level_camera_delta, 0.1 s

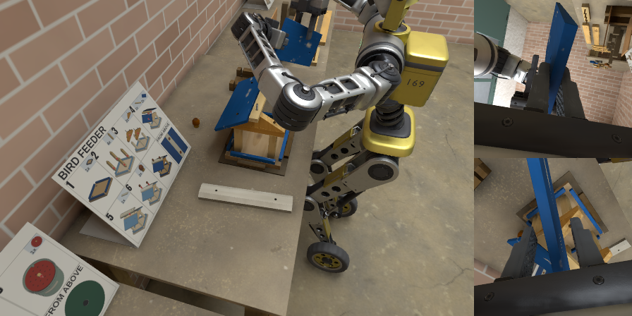R 222 454 1023, -9 99 -11, 75 0 -66, 40. L 141 434 930, 58 48 66, -75 0 66, 10. Base. Camera 794, 0 72 69, 100 0 0

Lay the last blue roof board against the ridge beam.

R501497501500500500500 L500499500501500500490 B500500500
